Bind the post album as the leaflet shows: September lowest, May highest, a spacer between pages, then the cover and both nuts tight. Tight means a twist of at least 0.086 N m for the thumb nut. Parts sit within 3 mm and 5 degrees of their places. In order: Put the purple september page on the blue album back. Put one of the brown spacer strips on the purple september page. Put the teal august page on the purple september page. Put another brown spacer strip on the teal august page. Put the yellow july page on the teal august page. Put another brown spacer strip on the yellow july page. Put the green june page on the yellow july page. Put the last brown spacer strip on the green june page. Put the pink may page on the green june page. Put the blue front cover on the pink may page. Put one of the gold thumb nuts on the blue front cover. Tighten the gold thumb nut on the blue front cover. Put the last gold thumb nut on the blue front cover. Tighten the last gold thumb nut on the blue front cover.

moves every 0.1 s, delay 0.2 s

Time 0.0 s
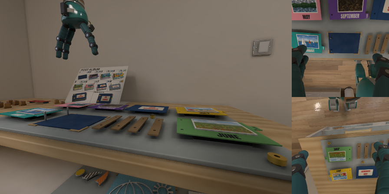C506 R524464274500600500404500529126t500425646i512574647m488574647e590440274 L441471345501600501595500470126t500575645i512426647m488426647e392447300 E517506

hold
B500501500
B500505500
B501510501
B502514502
B502519502
B502523502
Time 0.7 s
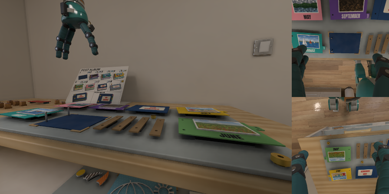C506 R524464274500600500404500529126t500425646i512574647m488574647e589440274 L441470345500600501595500470126t500575645i512426647m488426647e391447300 E517506

B502527503
B503530504
B503532504
B503534503
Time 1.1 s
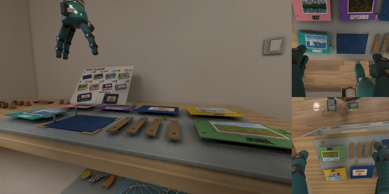C506 R524464274500600500404500529126t500425646i512574647m488574647e590440274 L441470345501600501595500470126t500575645i512426647m488426647e392447300 E517506

B503536503
B504537504
B504538504
B503538504
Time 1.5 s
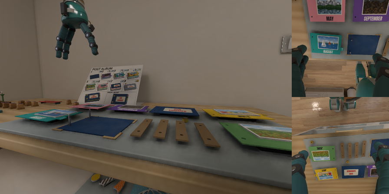C506 R524464274500600500404500529126t500425646i512574647m488574647e588440275 L441470345501600501595500470126t500575645i512426647m488426647e390447301 E517506

B503536504
B503535504
B503533504
B503530503
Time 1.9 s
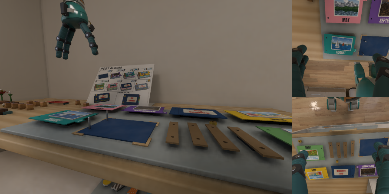C506 R524464274500600500404500529126t500425646i512574647m488574647e589440274 L441471345501600501595500470126t500575645i512426647m488426647e390447300 E517506

B503527503
B502523502
B502519502
B501515502
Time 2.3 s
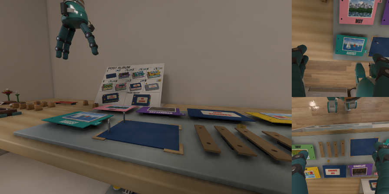C506 R524464274500600500404500529126t500425646i512574647m488574647e589440274 L441471345501600501595499470126t500575645i512426647m488426647e391447300 E517506

B501511501
B501506500
hold
hold
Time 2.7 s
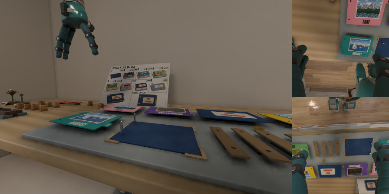C506 R524464274500600500404500529126t500425646i512574647m488574647e590440274 L441471345501600501595499470126t500575645i512426647m488426647e392447300 E517506

hold
hold
hold
hold
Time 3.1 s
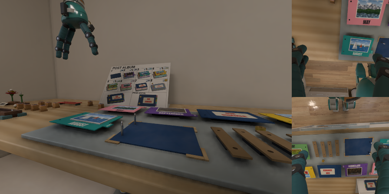C506 R524464274500600500404500529126t500425646i512574647m488574647e590440274 L441470345501600501595500470126t500575645i512426647m488426647e392447300 E517506

hold
E493500
E474500
E450501
E436501
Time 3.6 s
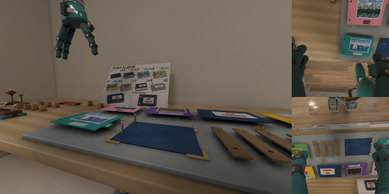C506 R523464275500600500404500528126t500425646i512574647m488574647e590440275 L439470344501600501596500471126t500575645i512426647m488426647e391447298 E516506

E445501
hold
hold
hold
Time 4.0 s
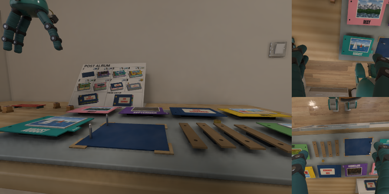C506 R511464279500600500400500504126t500425646i512574647m488574647e575440295 L412470325500600501600500496126t500575645i512426647m488426647e377447269 E502506

hold
hold
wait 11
R501505503500505500500t500503500i500499500m500499500e508495496 L503501500500505500500t500498501i500502501m500502501
R503510506500510500500t500508503i500494502m500494502e515492493 L505503501500510500500t500491503i500507502m500507502
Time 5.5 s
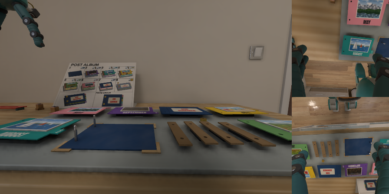C506 R510464279500600500400500502126t500425646i512574647m488574647e574440297 L411470324500600501600500498126t500575645i512426647m488426647e376447267 E501506

R505514509500514500500t500503500i500497500m500497500e521490490 L507504501500514500500t500497501i500502501m500502501
R506517511500517500500t500506502i500495502m500495502e523489488 L508504501500517500500t500491503i500507502m500507502
R506519512500519501500t500515503i500489503m500489503e521491488 L509504501500518500500t500502498i500499499m500499499
R506519512500519501500t500501500i500499500m500499500e517498493 L510504502500519500500t500498500i500502500m500502500
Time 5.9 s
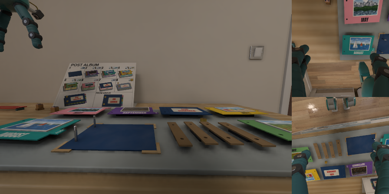C506 R512469282500600500402500518122t500430647i512570648m488570648e582436293 L413472324500600501598500482123t500570647i512430648m488430648e376447268 E501506

R507519511500519500500t500507501i500494501m500494501 L510505502499519500500t500492502i500507502m500507502
R507519512500519500500t500494498i500505498m500505498 L509505502500519500500t500503499i500498499m500498499
R506519512500519500500t500505500i500497500m500497500 L509505501500519499500t500506498
R506518512501518500500t500492497i500505498m500505498 L510504501500520499500e502499502
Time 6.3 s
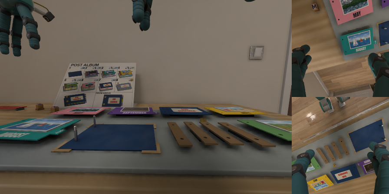C506 R515478287500600500411500545109t500438649i512564649m488564649e588437291 L417474325500600500589500455113t500564649i512434649m488434649e378448270 E501506

R506519512501518500500i500504498m500504498 L510505501500520500500e503496502
R506519512500519500500 L509504501500519500500t500501499
R507518512500519500500 L509504502500519500500
R506519511500519500500 L510505502500519500500
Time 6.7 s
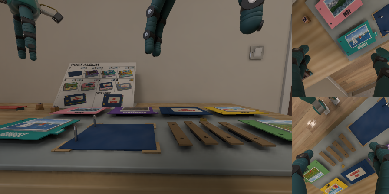C506 R518487293500600500429500571120t500431646i512568647m488568647e591440291 L422476325501600500569500428125t500572646i512430647m488430647e379447272 E501506

R506519511500518500500 L510505501500519500500
R506519512500518501500 L509505501499519500500
R507519512500519500500 L509504501499519500500
R506519512501519500500 L510504502500519499500
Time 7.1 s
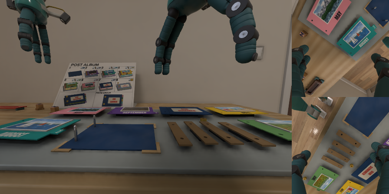C506 R520495297500600500452500587122t500430645i512569647m488569647e595443291 L426478326500600500546500411126t500572645i512430647m488430647e380448274 E501506

R506519512501519500500 L510505502500519499500
R506519512500518500500 L509505501500519500500
R507519512500518500500 L510505501500519500500e503501504
R506518511500518500500 L510505502500519500500e503499503
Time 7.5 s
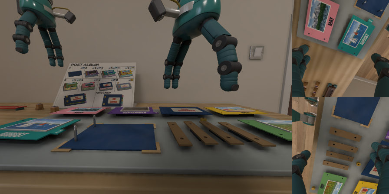C506 R523503303500600500478500598122t500430645i512569647m488569647e597447291 L430480326501600499518499402126t500572645i512430647m488430647e382450277 E501506

R505515509500516500500 L509504502500520500500e504501505
R504512507500512500500 L509504501500520500500e504501505
R502507504501506500500 L509505501500519500500e503497502
L510504501500519500500e504497503
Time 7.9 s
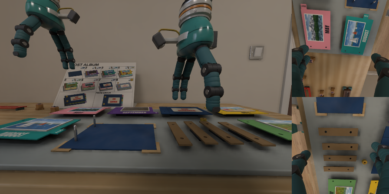C506 R525509306500600500500500600122t500430645i512569647m488569647e598450291 L434481327500600499492499400126t500572645i512430647m488430647e384450279 E501506

R500499500500500500500 L510504501500519499500e504499504
L510505502500519499500
L509505502500519500500
R500501500 L509505501500519500500
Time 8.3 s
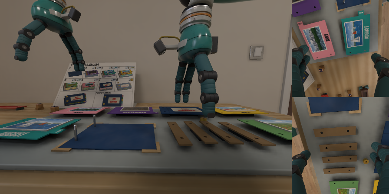C506 R526510307500600500503500600122t500430645i512569647m488569647e598450291 L438483328501600499464500407126t500572645i512430647m488430647e386449281 E501506

L509504501500519500500
L510505501500519500500
L510505502500519500500
L510505502500519500500
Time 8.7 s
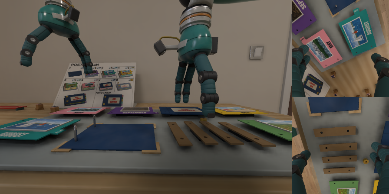C506 R526511307500600500503500600122t500430645i512569647m488569647e598450291 L443486328500600499436500423126t500572645i512430647m488430647e388451284 E501506

L510504502500519500500
L509504501500519500500
L509504501499520500500
L509505501499520500500
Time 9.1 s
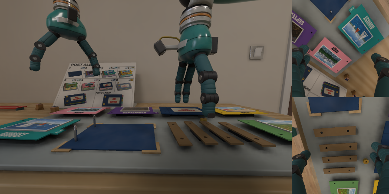C506 R526511307500600500503500600122t500430645i512569647m488569647e598450291 L446487329500600499419499442126t500572645i512430647m488430647e391452287 E501506

L510505502500519499500e505500504
L510505501500519499500e505500504
L510504501500519500500e505494502
L509505501500519500500e505494502
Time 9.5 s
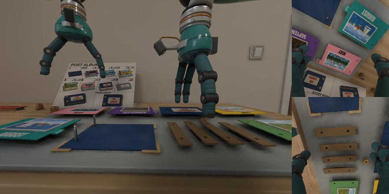C506 R526511307500600500503500600122t500430645i512569647m488569647e598450291 L450490330500600499405500468126t500572645i512430647m488430647e393453289 E501506

L510504502500519500500
L510505502500519500500
L509505501500519500500
L509504501500519500500
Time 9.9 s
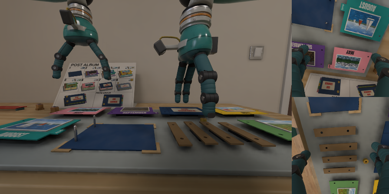C506 R526511307500600500503500600122t500430645i512569647m488569647e599450291 L455492330499600499400499497126t500572645i512430647m488430647e396453291 E501506

L509504501500520500500
L509504502500518499500
L506503501500511499500
L502501500500504500500
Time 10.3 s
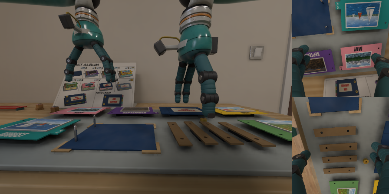C506 R526511307500600500503500600122t500430645i512569647m488569647e598450291 L459493331499600499403499526126t500572645i512430647m488430647e399454293 E501506

hold
hold
L504502501500508500500
L508504501500516500500
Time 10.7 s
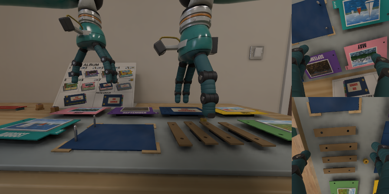C506 R526511307500600500503500600122t500430645i512569647m488569647e598450291 L460494331499600499405499532126t500572645i512430647m488430647e399455294 E501506

L510505502500519500500
L509504502500519500500e506500504
L509504501500519500500
L510504501500520500500
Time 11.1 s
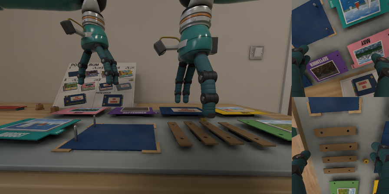C506 R526511307500600500503500600122t500430645i512569647m488569647e598450291 L463496331499600499415499553126t500572645i512430647m488430647e402456296 E501506

L510506501500519500500
L510505502500519499500
L510504502500519499500
L509504501500519500500
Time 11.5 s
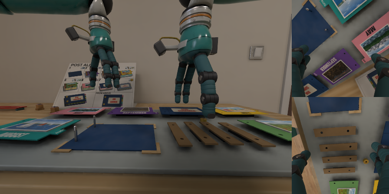C506 R526511307500600500503500600122t500430645i512569647m488569647e598450291 L467498332499600500434499575126t500572645i512430647m488430647e405458298 E501506

L509505501500519500500
L509505501500520500500
L510505501500520500500
L510505502500519500500e509499504
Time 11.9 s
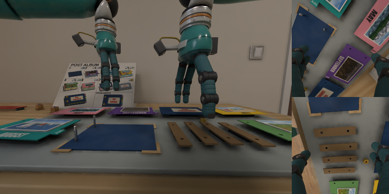C506 R526511307500600500503500600122t500430645i512569647m488569647e598450291 L471500333499600500458500591126t500572645i512430647m488430647e408460300 E501506

L509504502500518500500e507499503
L509503501500517500500
L507503501500515500500
L506503501500512499500
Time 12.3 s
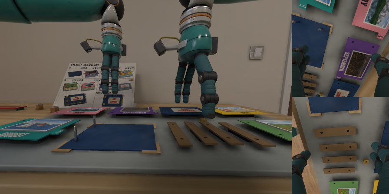C506 R526511307500600500503500600122t500430645i512569647m488569647e598450291 L476501333499600500489500599126t500572645i512430647m488430647e411460301 E501506

hold
L501501500500502500500
hold
hold
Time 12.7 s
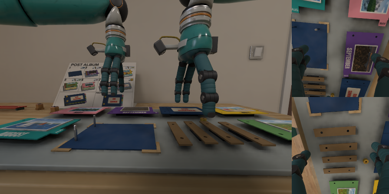C506 R526510307500600500503500600122t500430645i512569647m488569647e598450291 L477502333499600500500500600126t500572645i512430647m488430647e413461302 E501506

L503505508
L507511517499500501500
L512519527498500502500
L514524534498500503500
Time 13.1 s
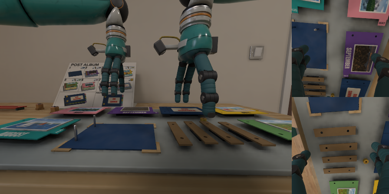C506 R526510307500600500503500600122t500430645i512569647m488569647e599450291 L478504336499600500500500600126t500572645i512430647m488430647e416462303 E501506

L513528533498500503500
L511529527499500502500
L507527516500500501500
L503523507
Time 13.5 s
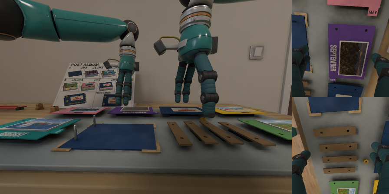C506 R526510307500600500503500600122t500430645i512569647m488569647e598450291 L484516350495600496500504600126t500572645i512430647m488430647e429467307 E501506

L500513502
L500504500
hold
hold
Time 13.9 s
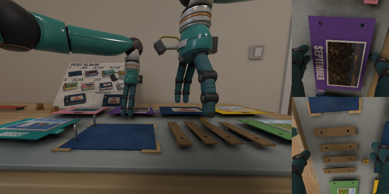C506 R526510307500600500503500600122t500430645i512569647m488569647e598450291 L485522352494600496500504600126t500572645i512430647m488430647e431471307 E501506

hold
Lt500491500i500507499m500507499
Lt500487500i500511499m500511499
Lt500489500i500511500m500511500
Lt500500501i500500501m500500501
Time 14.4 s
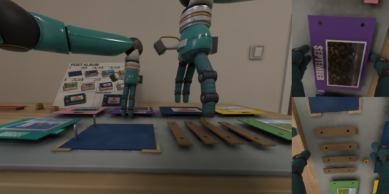C506 R526510307500600500503500600122t500430645i512569647m488569647e599450291 L485522352495600496500504600111t500564646i512436647m488436647e431471307 E501506

Lt500498501i500501501m500501501
Lt500494502i500504502m500504502
Lt500492501i500507501m500506501
Lt500492501i500507501m500507501
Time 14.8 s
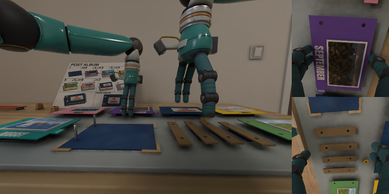C506 R526510307500600500503500600122t500430645i512569647m488569647e599450291 L485522352495600496500504600107t500562646i512438647m488438647e431471307 E501506

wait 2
L500489500e501491500
L500477497e499485499
L498472484e489485497
L496476468500501500500e478489495
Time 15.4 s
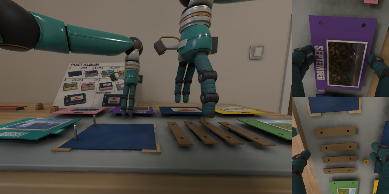C506 R526510307500600500503500600122t500430645i512569647m488569647e599450291 L485519352495600496500504600106t500562646i512439647m488439647e431467307 E501506

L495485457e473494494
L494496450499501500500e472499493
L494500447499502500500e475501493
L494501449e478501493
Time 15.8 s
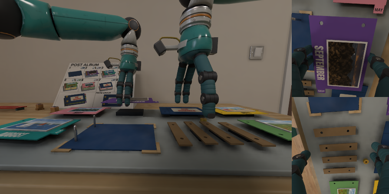C506 R526511307500600500503500600122t500430645i512569647m488569647e599450291 L483511337495600497501503600106t500562646i512439647m488439647e420464305 E501506

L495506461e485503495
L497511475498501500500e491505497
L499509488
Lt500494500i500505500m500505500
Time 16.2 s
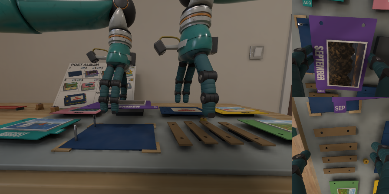C506 R526510307500600500503500600122t500430645i512569647m488569647e599450291 L481512319495600497503503600104t500561646i512440647m488440648e413465302 E501506

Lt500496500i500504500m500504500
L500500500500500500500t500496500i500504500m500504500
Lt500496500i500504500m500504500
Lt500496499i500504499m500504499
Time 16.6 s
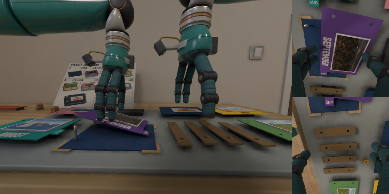C506 R526511307500600500503500600122t500430645i512569647m488569647e598450291 L481514317495600496504504600089t500552647i512447648m488447648e412466302 E501506

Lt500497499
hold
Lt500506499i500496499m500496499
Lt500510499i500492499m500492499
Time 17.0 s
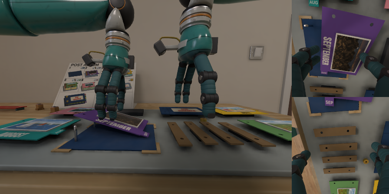C506 R526511307500600500503500600122t500430645i512569647m488569647e599450291 L481514317495600496504504600080t500548646i512451647m488451647e412466302 E501506

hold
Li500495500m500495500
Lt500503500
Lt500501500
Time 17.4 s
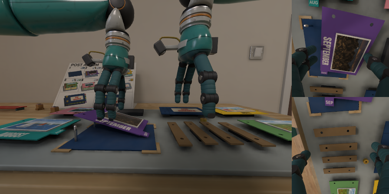C506 R526511307500600500503500600122t500430645i512569647m488569647e598450291 L481514317495600496504504600097t500557645i512443646m488444646e412466302 E501506

Lt500503500i500498500m500498500
Lt500510500i500490500m500490500
Lt500513500i500488500m500488500
Li500489500m500489500
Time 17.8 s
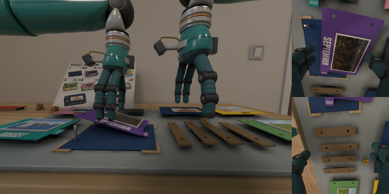C506 R526511307500600500503500600122t500430645i512569647m488569647e598450291 L481514317495600496504504600105t500562646i512440647m488440647e412466302 E501506

Lt500505500i500494500m500494500
Lt500503500
Lt500501500
hold
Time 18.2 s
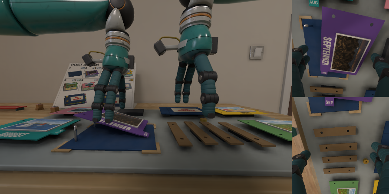C506 R526511307500600500503500600122t500430645i512569647m488569647e598450291 L481514317495600496504504600126t500573645i512428647m488428647e412466302 E501506

hold
L500500501500502502500
L500500502499503505500
L500501503499504506500e513494504
L500501503499504506500
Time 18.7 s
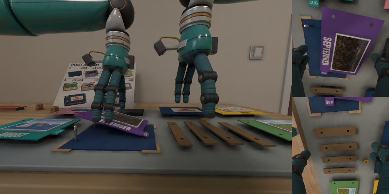C506 R526511307500600500503500600122t500430645i512569647m488569647e599450291 L481514317492600496505504600126t500572645i512428647m488428647e414466303 E501506

L500500503500504506500e510489502
L499501503499504506500
L499501503499504506500e511490502
L500502502499504506500
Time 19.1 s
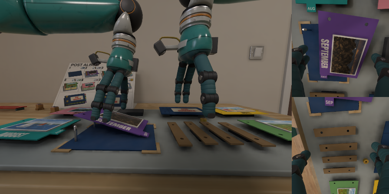C506 R526511307500600500503500600122t500430645i512569647m488569647e598450291 L480514318482598496511506599126t500572645i512428647m488428647e419462304 E501506

L500501501500504505500e510489501
L499502502500503505500
L498506502e505493500
L497511501500501501500e502497500
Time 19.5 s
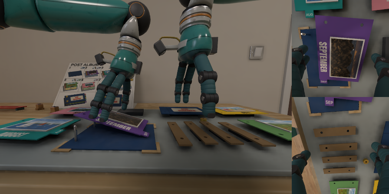C506 R526511307500600500503500600122t500430645i512569647m488569647e598450291 L480515319475597496516508598126t500572645i512428647m488428647e423458305 E501506

L497512500e498498499
L497511500e500500500
L499506500500500500500e501499500
L499503500
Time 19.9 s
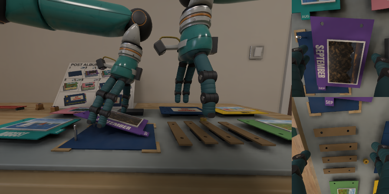C506 R526511307500600500503500600122t500430645i512569647m488569647e599450291 L479519319473596496517509598126t500572645i512428647m488428647e423457304 E501506

hold
L500501500t500494500i500505500m500505500
Lt500487500i500512500m500512500
Li500511500m500511500
